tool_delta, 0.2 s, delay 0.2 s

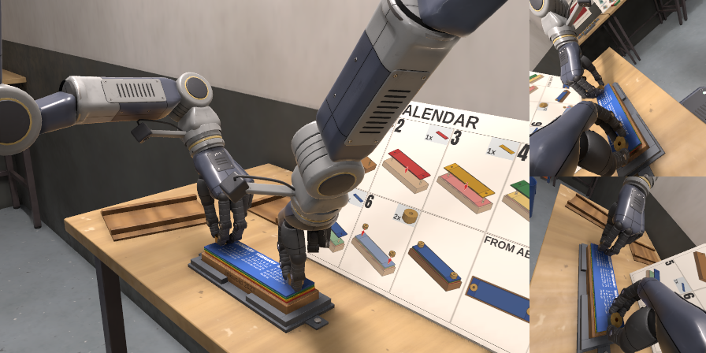R 39 384 671, 0 100 0, -11 0 99, 15, tips 15 31 124, 23 60 125, 6 62 125, -10 42 56, -22 41 51. L -75 383 805, 1 100 0, -60 1 80, 15, tips 15 -31 124, 24 -60 124, 5 -61 125, -10 -41 56, -22 -42 51. Base. Camera 441, 0 33 94, 100 1 0

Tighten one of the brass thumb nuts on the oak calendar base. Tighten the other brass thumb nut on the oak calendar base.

R499501500500500544486t502512497i499494498m500495498r500500500l500500501 L501500502499501543485t500482495i499505498m500509496r500499500l500500500 B500500500
